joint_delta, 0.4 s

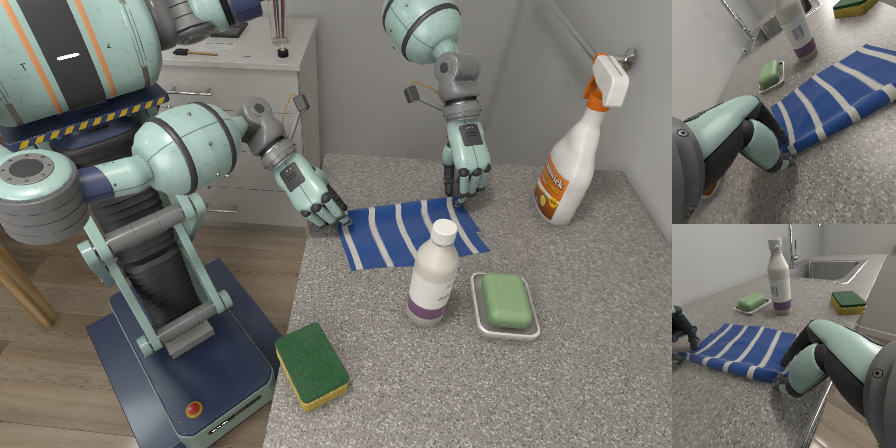R joints 80 -13 -96 88 -152 85 -36, 495 267 24, 26 56 -78, 91 -42 0, 11, tips 15 29 124, 15 65 126, 6 44 71, -10 41 65. L joints -55 114 35 85 124 -34 -28, 585 456 22, 0 0 -100, -90 43 0, 10, tips 15 -29 124, 15 -65 126, 6 -44 70, -10 -40 66. Torso joints 380. Camera 915 -92 531, -56 45 -70, 63 78 0

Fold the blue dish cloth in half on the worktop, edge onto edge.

R508502507506507506497504t500497500i500502500m500500502r500499501 L514499496504494494510505t500503500i500498500m500500503r500500500
